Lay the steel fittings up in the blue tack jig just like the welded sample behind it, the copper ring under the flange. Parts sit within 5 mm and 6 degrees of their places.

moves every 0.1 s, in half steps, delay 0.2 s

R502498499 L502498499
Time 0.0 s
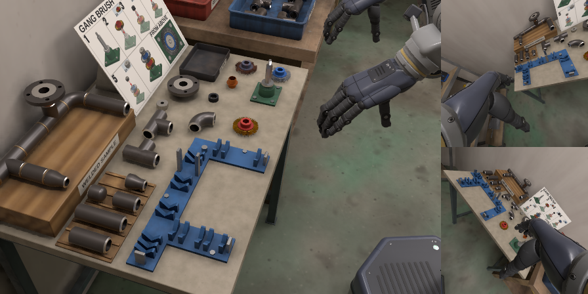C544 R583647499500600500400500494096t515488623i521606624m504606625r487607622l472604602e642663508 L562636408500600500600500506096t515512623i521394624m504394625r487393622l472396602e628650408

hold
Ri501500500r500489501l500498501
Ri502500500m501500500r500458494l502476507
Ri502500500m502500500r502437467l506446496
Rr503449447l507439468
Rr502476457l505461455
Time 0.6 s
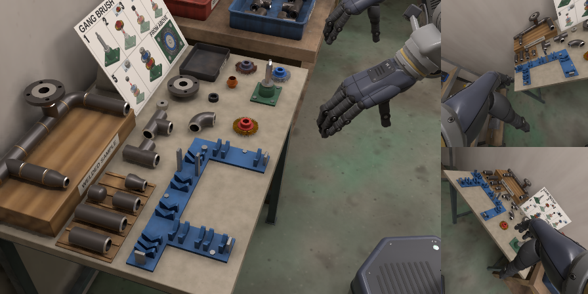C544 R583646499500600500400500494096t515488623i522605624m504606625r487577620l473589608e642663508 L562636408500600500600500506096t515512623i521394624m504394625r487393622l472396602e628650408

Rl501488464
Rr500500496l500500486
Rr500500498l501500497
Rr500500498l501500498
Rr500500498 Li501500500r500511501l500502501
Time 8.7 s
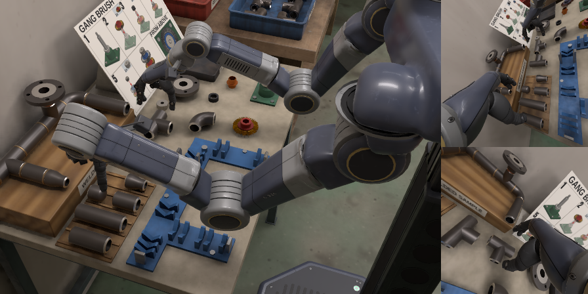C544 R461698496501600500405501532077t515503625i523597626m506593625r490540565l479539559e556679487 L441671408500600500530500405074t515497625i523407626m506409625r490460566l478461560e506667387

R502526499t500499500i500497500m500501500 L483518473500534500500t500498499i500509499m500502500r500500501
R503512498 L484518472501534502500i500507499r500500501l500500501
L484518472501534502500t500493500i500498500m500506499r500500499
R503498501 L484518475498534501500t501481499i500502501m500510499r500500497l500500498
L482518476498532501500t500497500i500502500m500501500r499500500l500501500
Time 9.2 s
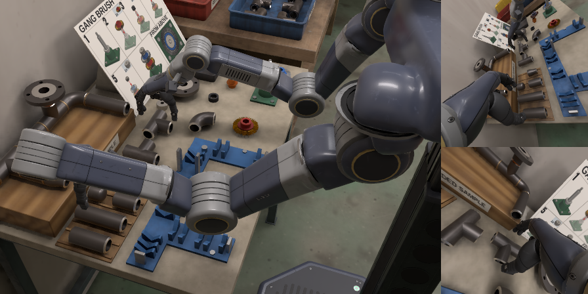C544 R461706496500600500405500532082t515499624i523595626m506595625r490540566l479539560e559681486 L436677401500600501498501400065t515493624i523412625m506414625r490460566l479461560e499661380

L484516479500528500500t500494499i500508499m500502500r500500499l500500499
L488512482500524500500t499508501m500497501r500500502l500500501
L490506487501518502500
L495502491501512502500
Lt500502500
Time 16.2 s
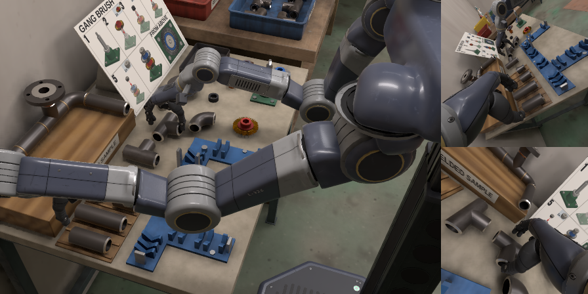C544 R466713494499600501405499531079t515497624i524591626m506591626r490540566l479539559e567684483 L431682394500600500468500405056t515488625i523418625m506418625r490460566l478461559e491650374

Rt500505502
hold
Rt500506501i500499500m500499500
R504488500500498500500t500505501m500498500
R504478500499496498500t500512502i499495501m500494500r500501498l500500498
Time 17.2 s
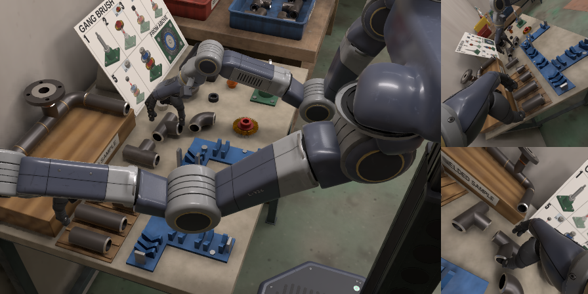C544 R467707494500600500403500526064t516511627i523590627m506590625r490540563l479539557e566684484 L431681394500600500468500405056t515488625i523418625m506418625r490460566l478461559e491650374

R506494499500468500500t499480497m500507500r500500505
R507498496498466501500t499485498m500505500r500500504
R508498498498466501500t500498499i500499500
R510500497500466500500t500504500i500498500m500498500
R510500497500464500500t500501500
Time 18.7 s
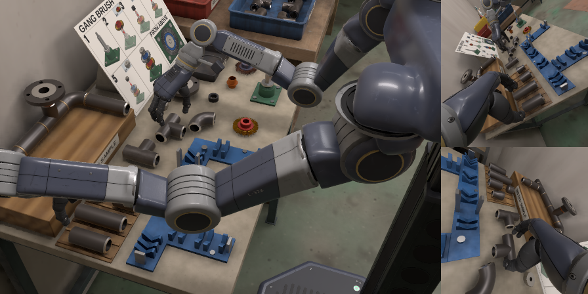C544 R471703492500600500421500439063t515508624i524586625m506586625r490540566l479539559e560679495 L431682394500600500468500405056t515488625i523418625m506418625r490460566l478461559e491650374

R508498498500466500500t500505500i500497500m500497500
R508498498500466500500t500501500i500499500m500498500
R508500498500468500500t500504500i500498500m500498500
R507502496500470500500t499500500i500498500
R505506497500478500500t500503500m500498500
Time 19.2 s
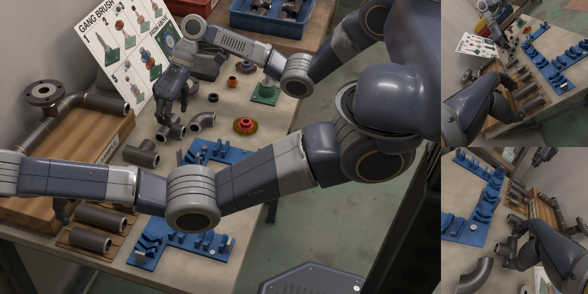C544 R473703491500600500445500416056t515512624i524583625m506582625r490540566l479539559e555674499 L431681395500600500468500405056t515488625i523418625m506418625r490460566l478461559e491650374

R505514497500486500500t500499500m500499500
R504522500500492500500
R502528499
R502528499
R504524500500500500500
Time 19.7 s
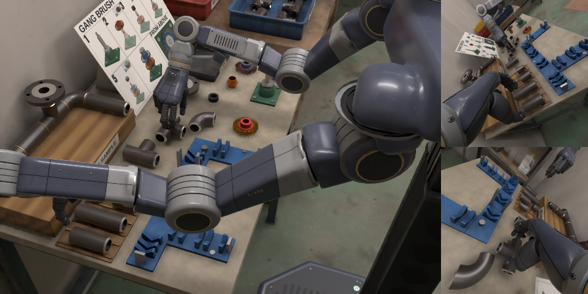C544 R474706491500600500462500408053t515513624i524582625m506581625r490540566l479539559e553672500 L431682395500600500468500405056t515488625i523418625m506418625r490460566l478461559e491650374

R503514501
R503504501
hold
hold
R506504499i500499500
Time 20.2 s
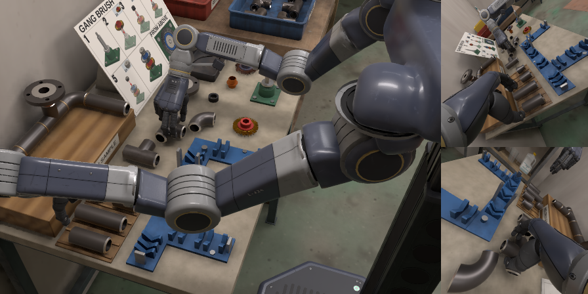C544 R474712491500600500462500407054t515513624i524581625m506581625r490540566l479539559e553673500 L431682395500600500468500405056t515488625i523418625m506418625r490460566l478461559e491650374

R508508498t500501500
R509510500t500505500i500497500m500497500r500500499
R506510499t500501500i500499500m501500500r500500501
R504510500t500505500i500497500m500497500r500500499
R502510499t500499500i500499500m501500500r500500501
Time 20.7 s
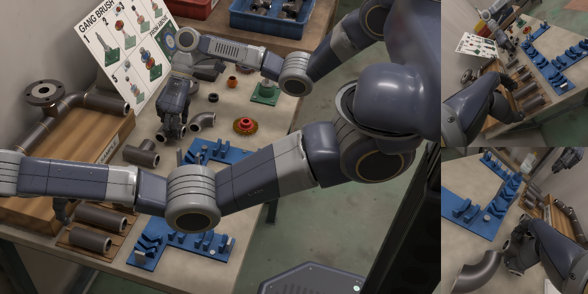C544 R475714490501600500462500407050t515515624i524580625m506580625r490540565l479539559e554674499 L431681395500600500468500405056t515488625i523418625m506418625r490460566l478461559e491650374

R502506499i500500499m500499500
Ri500501500m500501500
hold
Rt500509500i500491500m500491500
Rt500504500i500498500m500498500
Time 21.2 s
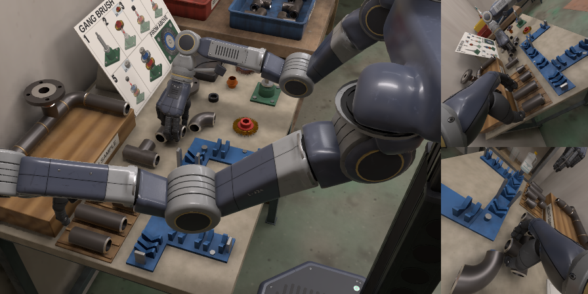C544 R475715490500600500462500407050t515515624i524579625m507579625r490540566l479539559e555674499 L431682395500600500468500405056t515488625i523418625m506418625r490460566l478461559e491650374

Rt501515498i499494499m500493498r500500498l500500499
Rt500504500i500495500m500495500r500500499l500499500
Rt500498500i500496500m500496500r499500500
Rt500503499i500499500m500499500r500500501l500500501
Rt501518496i499494499m499494498r500500498l500501499
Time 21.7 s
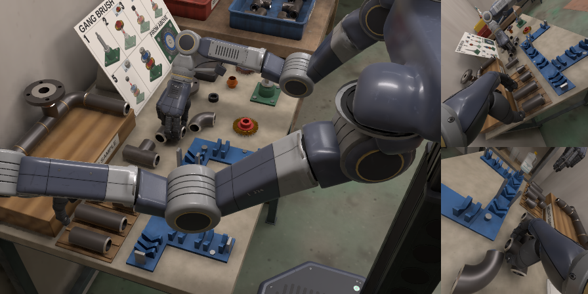C544 R475715490500600500462500407035t515522624i524572625m507572625r490540565l479539559e555674499 L431681395500600500468500405056t515488625i523418625m506418625r490460566l478461559e491650374

Rt502530491i499487497m499488496r500500497l501500497
Rt503532489i499485496m499485495l501500497
Rt503532489i498483495m500483494r500500497l501501497
Ri498482495r500500497l501501498
Rl500500498
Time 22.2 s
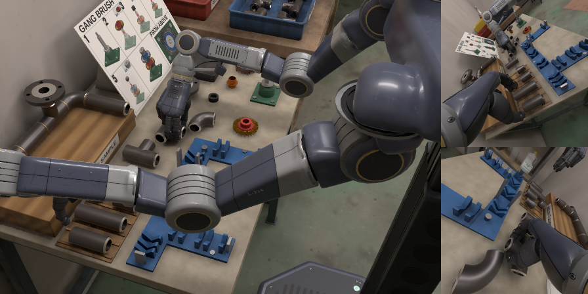C544 R475715490500600500462500407032t515524624i524572625m506572625r490540563l479539557e555674499 L431681395500600500468500405056t515488625i523418625m506418625r490460566l478461559e491650374

Ri499484496r500500497l500500498
Rt503530490m499485495l500500498
Rt502529490i498486496m499486495r500501497l500501498
R503494501t502527491m499487495l500501498
R503486501i498487497m499487496
R503476501t502526492r500501499l500501499
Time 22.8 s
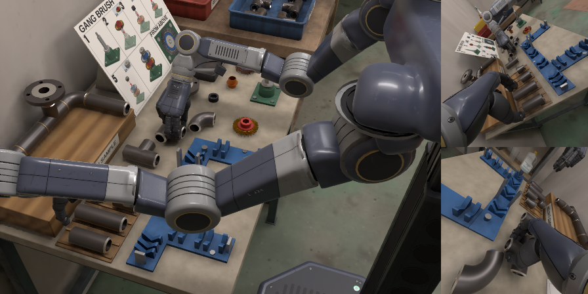C544 R475715490501600500462500408032t515524624i524571625m507571625r490540558l479540553e555674499 L431681395500600500468500405056t515488625i523418625m506418625r490460566l478461559e491650374

R502470499499500503500
R502468499r500501499l500501499
R502468499t502525492r499501499
R502476499t502525493m500489496
Rt502524493i499487497m500491496r500501499
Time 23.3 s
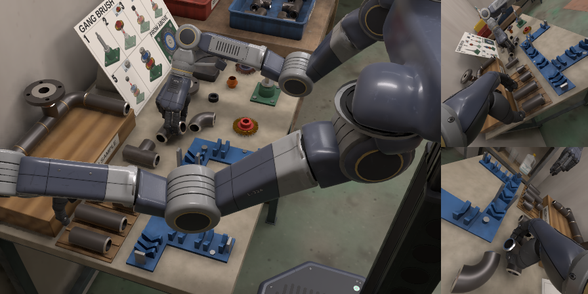C544 R475710490500600500462500407032t515524624i523571625m506570625r490542557l478542551e555674499 L431681395500600500468500405056t515488625i523418625m506418625r490460566l478461559e491650374

Rt502522493m500492497
R503498501t502521494i499488497m500493497r500501500
Rt502520494
R500498500
R495496503
R491496505
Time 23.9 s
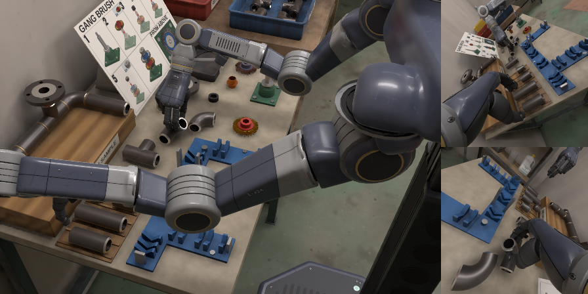C544 R475708490500600500462500407030t515525624i523571625m506569624r490543556l478542551e554673500 L431682395500600500468500405056t515488625i523418625m506418625r490460566l478461559e491650374

R490496506 L503498501
R490498506
R490500506t502521494i499487497
R490500506
R490502506t502522493i498486496
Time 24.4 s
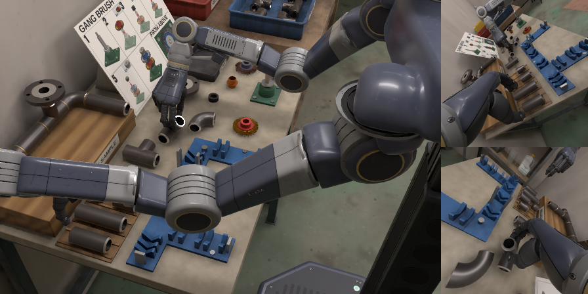C544 R472707491500600500462500407029t515526624i524571625m506568624r490543556l478542551e552671501 L431681395500600500468500405056t515488625i523418625m506418625r490460566l478461559e491650374

R490504506
R490506506
R490506506
R491506505
R491506505
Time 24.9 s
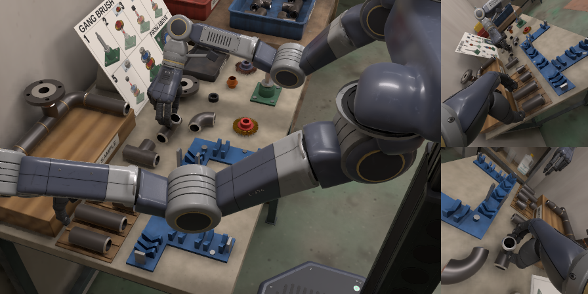C544 R469706493500600500462499407027t515527623i524572625m506566623r490543556l478542551e548668501 L431681395500600500468500405056t515488625i523418625m506418625r490460566l478461559e491650374

R491506505
R493506504t502520494i498484496m500498500
R498506501
hold
Rt503519494m501500500
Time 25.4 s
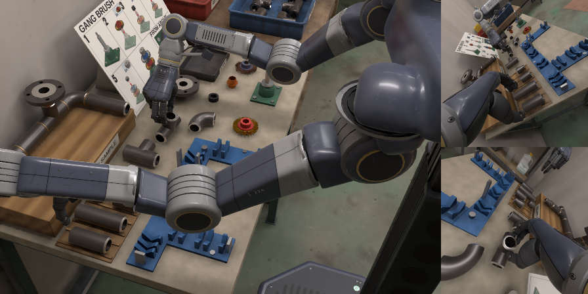C544 R466706494500600500462499407026t515528623i524572625m506564623r490543556l478542551e546666502 L431681395500600500468500405056t515488625i523418625m506418625r490460566l478461559e491650374

Rt503518495i498485496
R502506499501500497500t502517496i498485497m500501501
R500506500500500496500
R498504501497500495500i498486497
R500504500496500493500t503516496
R500504500498500492500t503513496i499489497m500498498
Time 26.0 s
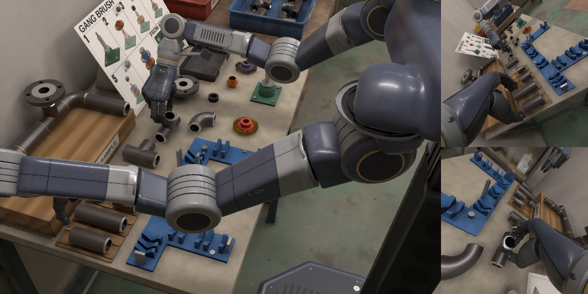C544 R466706494501600499462500408026t515528624i524572625m506565624r490543556l478542551e545665502 L431681395500600500468500405056t515488625i523418625m506418625r490460566l478461559e491650374

R500502500497500495500t503512497i499489498
R500502500497500495500i499488498m500499499
R500500500496500493500t502515496i498487497m500499500
R500500500496500493500t502516496i498486497
R500498500497500495500t502518495i498484496m500496499
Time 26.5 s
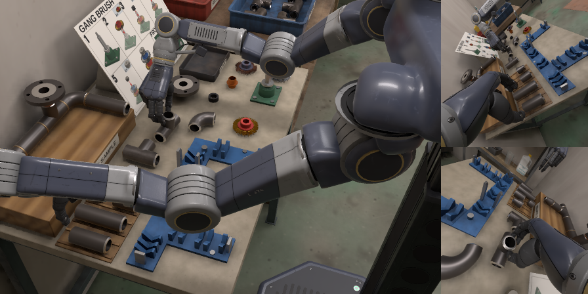C544 R465706495507600496462499408026t515527624i524572625m506564623r490543556l478542551e541661503 L431681395500600500468500405056t515488625i523418625m506418625r490460566l478461559e491650374

R500496500499500494500t503517495
R498494501497500495500
R499492503497500495500t503516496i498486497m500498500
R497490504497500495500t503515496i498487497m500499500
R497490502496500493500t502514496
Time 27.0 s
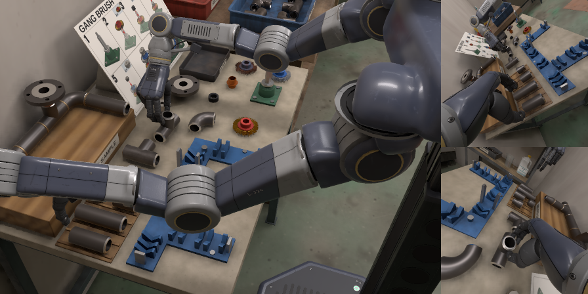C544 R464706495513599493462499408026t515527624i524572625m506563623r490543556l478542551e537657503 L431681395500600500468500405056t515488625i523418625m506418625r490460566l478461559e491650374

R497488499497500495500t502513497i499489498
R502490499498500497500t502511497i499490498m500501500
R506500499t499491502i501503501m500505502r500497510l501497509
hold
Rt499490503i501504502
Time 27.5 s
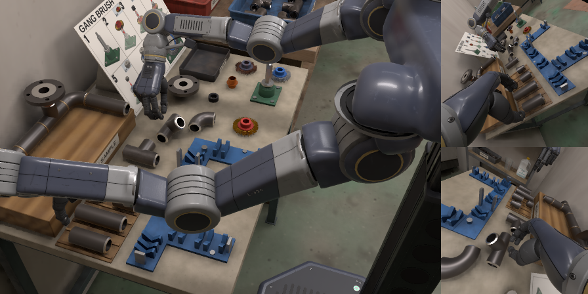C544 R463704496518598491462498408009t517539621i522562623m506563623r490543556l478542551e533650503 L431681395500600500468500405056t515488625i523418625m506418625r490460566l478461559e491650374

Rr500500502l500500502
R504498500r500500501
hold
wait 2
R511498496502498503500t500492500i500508500m500507500
R518496492504498507500t500496500i500504500m500503500
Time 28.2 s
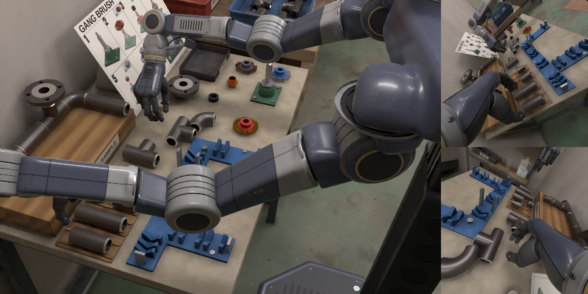C544 R463705496518598491462498408026t515526625i523567626m506568625r490540566l479539559e533650503 L431681395500600500468500405056t515488625i523418625m506418625r490460566l478461559e491650374

R530496488505496513500t500489500i500511500m500510500
R537496484507494517500t500498500i500502500m500502500
R540496482508494518500t500491500i500509500m500510500
R539498483508494518500t500498500i500502500m500502500
R530506488507496512500t500490500i500510500m500510500
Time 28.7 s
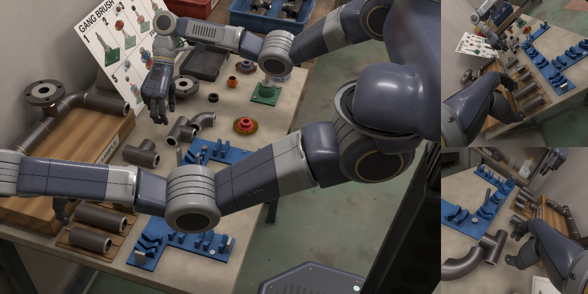C544 R468704493510599495465499406044t515518625i523576626m506576625r490540566l479539559e542662503 L431681395500600500468500405056t515488625i523418625m506418625r490460566l478461559e491650374

R520512491503498505500t500484500i500515500m500515500
R515516494t500480500i500522499m500523500
R511518496t500480498i500516499m500520500
hold
R504502500i500505499
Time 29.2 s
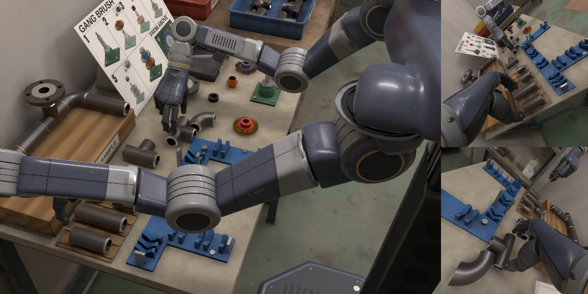C544 R474706490500600500468500405079t515500625i523594626m506594626r490540566l479539559e552672500 L431681395500600500468500405056t515488625i523418625m506418625r490460566l478461559e491650374

hold
hold
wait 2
R500500500
hold
hold
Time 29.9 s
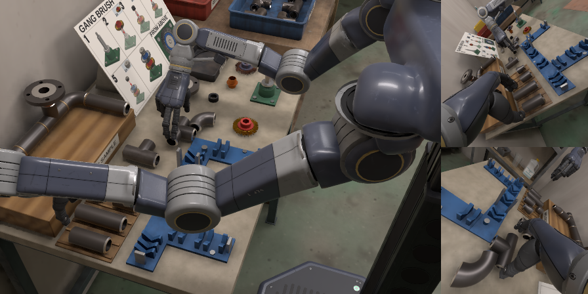C544 R475708490500600500468500405096t515488623i524606624m506606626r490540566l479539559e553672500 L431681395500600500468500405056t515488625i523418625m506418625r490460566l478461559e491650374

hold
R502504499
R500510500501500502500
R500514500
R498516501
R500514500
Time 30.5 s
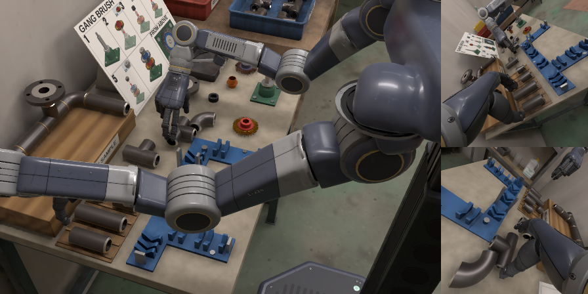C544 R475709490500600500467500405096t515488623i524606624m506606626r490540566l479539559e552672500 L431681395500600500468500405056t515488625i523418625m506418625r490460566l478461559e491650374

R500512500
hold
R503502501
hold
Rt500509501i500492501m500492500
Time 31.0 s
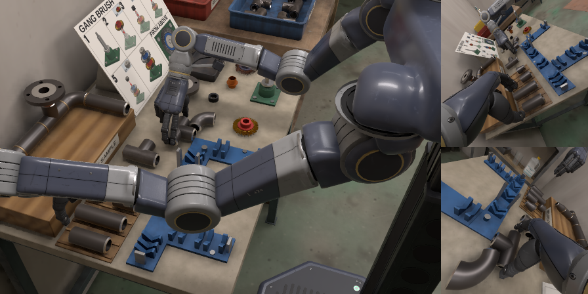C544 R474713490500600500468500405096t515488623i524606624m506606626r490540566l479539559e552672499 L431681395500600500468500405056t515488625i523418625m506418625r490460566l478461559e491650374

Ri500489501m500488500
R502498499t500508501i500494500
Rt500504501i500499500m500501500
Rt500517502i500493502m500495500r500500498l500500499
Rt501531502i499486503m500488500r500500497l500500497
Rt502541500i499480503m500482500l501500497
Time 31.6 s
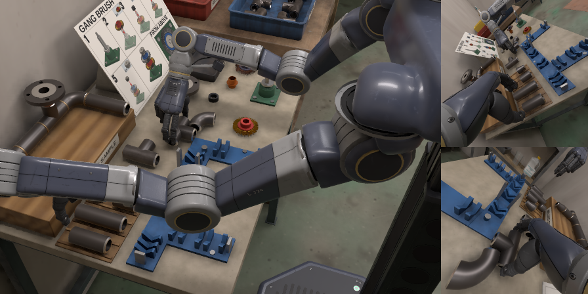C544 R474713490500600500468500405093t515492623i524600625m506600625r490540566l479539559e553673499 L431681395500600500468500405056t515488625i523418625m506418625r490460566l478461559e491650374

Rr500500497
Rt502539499i499479502m499482499r500500497l501501498
Rl500500498
Rr500500497l500500498
Rl500500498
Rr500501497l500501498
hold
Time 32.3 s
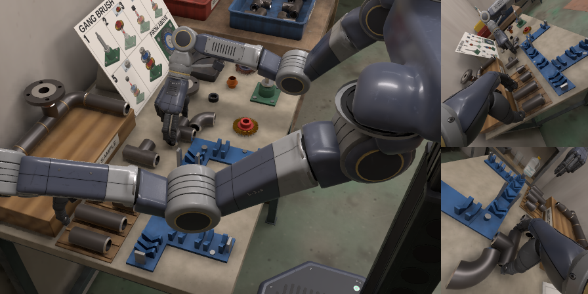C544 R474713490500600500468500405089t515496624i523600625m507598626r490540560l479539554e553673499 L431681395500600500468500405056t515488625i523418625m506418625r490460566l478461559e491650374

hold
Rr500501498l500501498
hold
hold
R502496499i499478502r500502499l500501500
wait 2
R501488497
R499480498
R497474499
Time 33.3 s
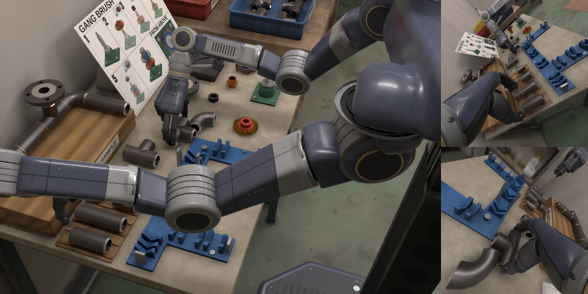C544 R474713490500600500468500405089t515496624i523600625m507599626r490543556l478542551e552673499 L431681395500600500468500405056t515488625i523418625m506418625r490460566l478461559e491650374

R497474499
R497472499
R499474498
hold
R502492499
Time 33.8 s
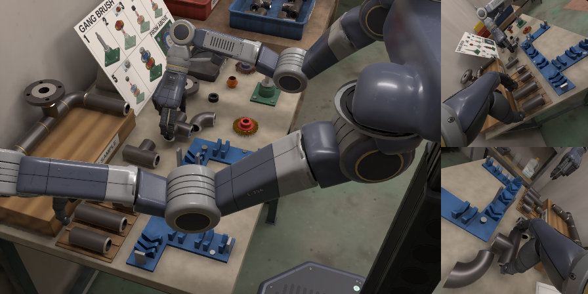C544 R473707490500600500468500405088t515496624i523600625m507598625r490543556l478542551e551671500 L431681395500600500468500405056t515488625i523418625m506418625r490460566l478461559e491650374

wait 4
R503496501
hold
R503496501
hold
R504496500
hold
R503490496
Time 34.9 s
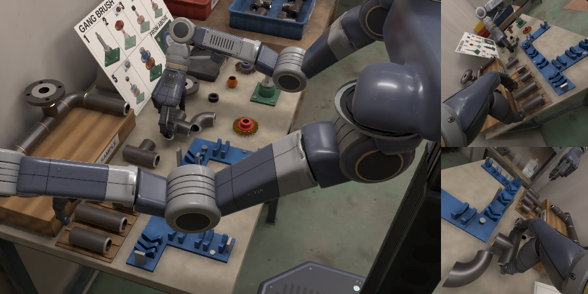C544 R473707490500600500468500405088t515496624i523600625m507598625r490543556l478542551e551671500 L431681395500600500468500405056t515488625i523418625m506418625r490460566l478461559e491650374

R500482491
R497472483499500498500i500478502m498483499
R494464476498500497500
R490462469500500496500
R488468466500500496500
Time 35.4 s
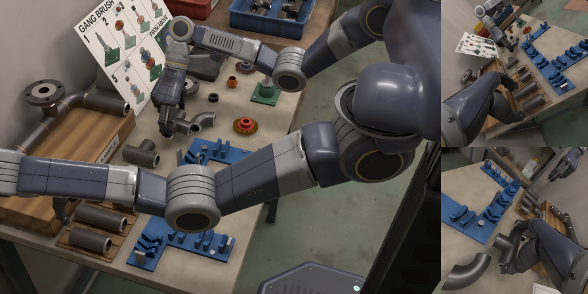C544 R472704488500600500467500405088t515496624i523600625m507598625r490543556l478542551e550670500 L431681395500600500468500405056t515488625i523418625m506418625r490460566l478461559e491650374

R488474458
R487482448499500498500e482490492
R484486443499500498500
R484492443501500497500
R485494440
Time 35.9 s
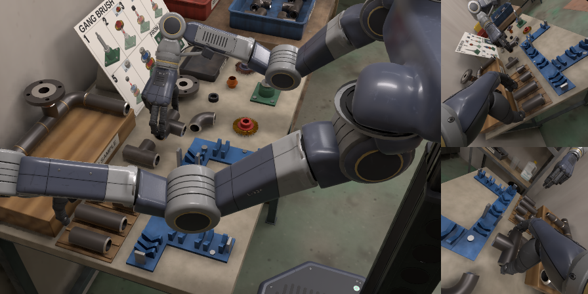C544 R468697478504600499467501405088t515496624i523600625m506598625r490543556l478542551e545668498 L431682395500600500468500405056t515488625i523418625m506418625r490460566l478461559e491651374

R484496438499500498500
R486496437
R485496435499500498500
R485496435
R486494437499500498500
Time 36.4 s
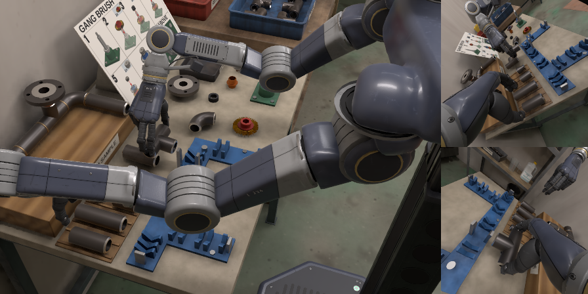C544 R463697461506600499468501405088t515496624i523600625m506597625r490543556l478542551e539665492 L431681395500600500468500405056t515488625i523418625m506418625r490460566l478461559e491651374

R493496438
R498498439
R502500442500500500500
R503498443501500497500t501537499
R507496446
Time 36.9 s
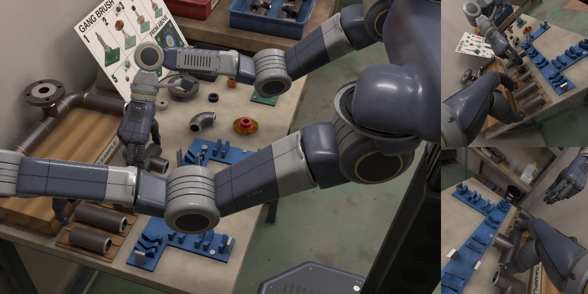C544 R460697444508600499468502405088t515496624i523600625m506597625r490543556l478542551e535663484 L431682394500600500468500405056t515488625i523418625m506418625r490460566l478461559e491651374

R511498450499500498500
R518500451
R520498450497502499500
R522496449
R525494450499500498500
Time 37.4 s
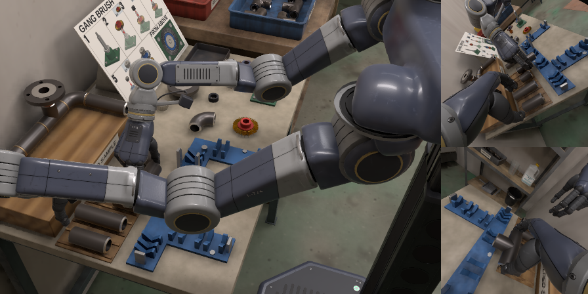C544 R461698429510599500468503405088t515496624i523600625m506597625r490543556l478542551e533662477 L431682394500600500468500405056t515488625i523418625m506418625r490460566l478461559e491651374

R525496450
R522498449
R520502457499500498500
R515504469
R511510483
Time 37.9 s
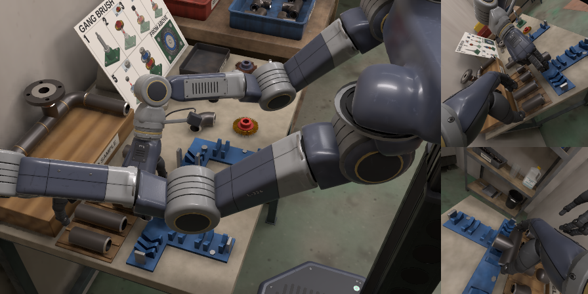C544 R467699414511599499467503406088t515496624i523600625m506597625r490543556l478542551e535664472 L431682394500600500468500405056t515488625i523418625m506418625r490460566l478461559e491651374

R507514492
R505516497
R503516501t502536499m499485500
R504510503
R503502501
